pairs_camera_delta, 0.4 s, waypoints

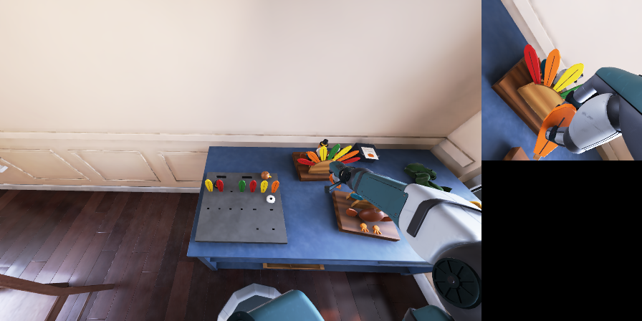R 410 80 705, 32 54 78, 2 -82 57, 2, tips 15 37 124, 21 52 126, 4 54 125. Base. Head 70 50. Camera 855, 0 -64 -77

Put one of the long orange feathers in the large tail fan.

position x=+108 y=+0 z=+39 rotation rx=-2.2 ry=+5.2 rz=-3.1 grip=-1 thumb thumb_x=+1 thumb_y=+10 thumb_z=-3 index index_x=-1 index_y=-7 index_z=-2 middle middle_x=+0 middle_y=-3 middle_z=-1 | base forward=+0 left=+0 turn_left=+0.0
